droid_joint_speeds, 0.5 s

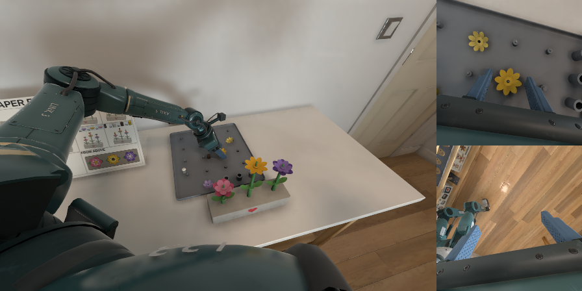R joints 121 1 82 108 59 87 70, 230 -542 1149, 0 0 -100, 0 -100 0, 110. L joints 90 49 -123 85 -73 29 -24, 553 240 849, 33 -38 -87, -75 -66 0, 59. Torso joints 425. Base. Head 26 44. Camera 103 36 1357, 65 31 -70, 44 -90 0

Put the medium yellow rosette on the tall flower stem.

[0.00, 0.00, 0.00, 0.00, 0.00, 0.00, 0.00, 0.00, 0.00, 0.00, -0.01, 0.01, -0.02, -0.01, 0.02, 0.61, 0.000, 0.000, 0.000, 0.000, 0.00, 0.00]
